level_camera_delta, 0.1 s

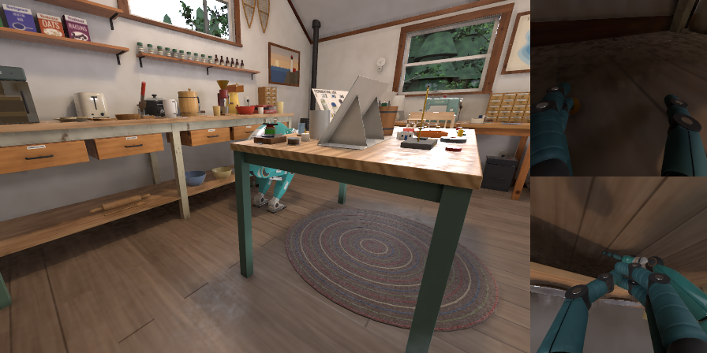R 125 689 2505, -60 78 17, -13 12 -98, 0, tips 0 -3 144, 12 3 145, -12 2 146. L -186 907 2610, -38 33 87, 92 6 38, 126, tips 0 75 146, 12 -74 147, -12 -73 147. Base. Camera 936, 0 29 96, 100 2 0

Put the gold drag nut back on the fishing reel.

Rt500510495i500493497m500492496 L507501494500501498500t500499500i500500500m500501500
